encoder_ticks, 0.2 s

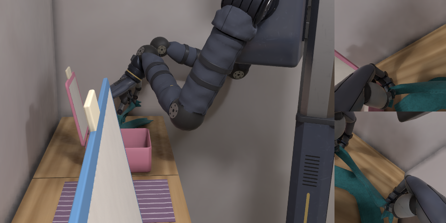R joints 23 24 -32 103 25 -73 14, 537 -119 91, 0 -1 -100, 92 39 0, 0, tips 13 38 125, 17 51 126, 4 51 125, -12 47 122, -27 49 109. L joints 23 3 -43 99 -20 -105 71, 503 74 89, 0 0 -100, -80 -60 0, 0, tips 16 -43 122, 21 -57 125, 5 -55 124, -12 -53 122, -27 -55 109. Torso joints 737. Base. Camera -138 1306 510, 34 -90 -28, -94 -35 1
2306,2320,1682,3220,2333,1223,2203,0,13,38,125,17,51,126,4,51,125,-12,47,122,-27,49,109,2305,2080,1564,3173,1823,853,2858,0,16,-43,122,21,-57,125,5,-55,124,-12,-53,122,-27,-55,109,737,0,0,2048

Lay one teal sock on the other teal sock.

2297,2305,1702,3222,2326,1212,2185,0,18,65,114,20,35,119,5,44,122,-12,47,122,-27,49,109,2305,2080,1564,3174,1823,851,2858,1,17,-56,116,20,-46,121,4,-53,122,-12,-53,122,-27,-55,109,737,0,0,2047
